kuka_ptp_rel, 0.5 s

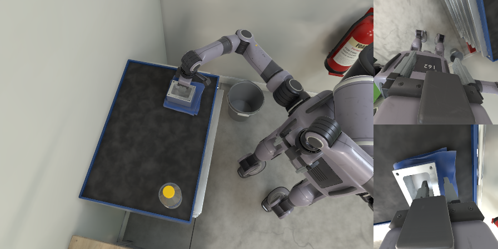R joints 112 94 -94 101 84 -103 56, 345 -560 54, 10 -13 -99, -77 -64 1, 40. L joints 152 -3 -98 70 -28 100 -105, 274 -55 293, 0 0 -100, 0 -100 0, 94. Torso joints 353. Camera 655 -55 1070, -20 -31 -93, -84 54 0

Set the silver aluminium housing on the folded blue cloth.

R: PTP_REL {A1 3.29, A2 -2.45, A3 6.45, A4 0.98, A5 1.52, A6 -9.35, A7 2.27}
